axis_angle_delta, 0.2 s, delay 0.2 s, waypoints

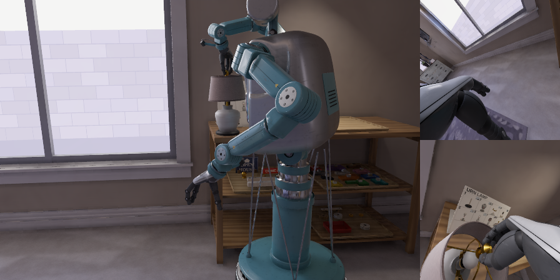R 456 -253 1066, 0 -1 -100, -5 -100 1, 19, tips 14 29 125, 25 61 126, 6 63 125. L 191 375 631, 0 0 -100, -100 0 0, 96, tips 15 12 123, 21 -106 124, 4 -106 125. Base. Camera -397 1263 1097, 52 -82 -22, -85 -53 -2

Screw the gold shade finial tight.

right position: 0.1 0.0 -0.1; rotation: 0.03 -0.01 -1.00 4.6; gripper: 2.7; thumb: 0.0 -0.4 0.0; index: 0.0 0.6 0.0; middle: 0.0 0.6 0.0
left position: 0.0 0.0 0.0
base: 0.0 0.0 0.0
